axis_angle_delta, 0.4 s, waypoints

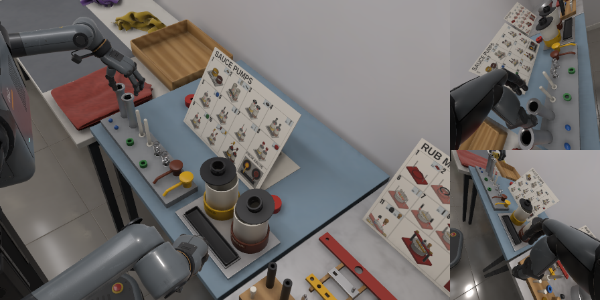R 366 -344 1113, 0 0 -100, 63 78 0, 63, tips 17 7 123, 27 87 125, 6 87 124, -13 40 67. L 371 376 1052, 0 0 -100, -84 54 0, 60, tips 17 -9 123, 27 -85 125, 6 -85 124, -13 -40 67. Base. Camera 295 -784 1967, 23 63 -74, 94 -35 0

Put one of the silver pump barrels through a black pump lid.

right position: 0.0 0.0 0.0; gripper: 6.3; thumb: 0.0 0.0 0.0; index: 0.0 0.0 0.0; middle: 0.0 0.0 0.0; ring: 0.0 0.0 0.0
left position: 0.0 0.0 -3.3; rotation: -0.08 -0.95 0.31 0.1; gripper: 6.0; thumb: 0.0 0.0 0.0; index: 0.0 0.0 0.0; middle: 0.0 0.0 0.0; ring: 0.0 0.0 0.0
base: 0.0 0.0 0.0
